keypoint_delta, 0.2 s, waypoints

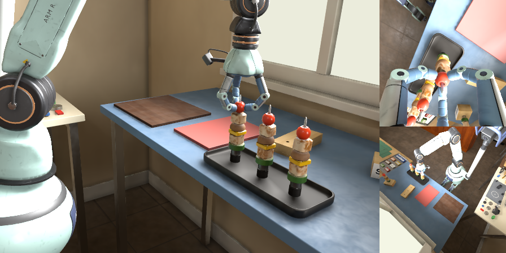R 129 258 817, 0 100 -1, 81 1 58, 21, tips 0 -20 132, 16 8 131, -16 9 131. Base. Camera 405, 1 35 94, 100 -3 0

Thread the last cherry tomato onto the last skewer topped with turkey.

R500500500512499509488499491t500503498i495497497m505497497
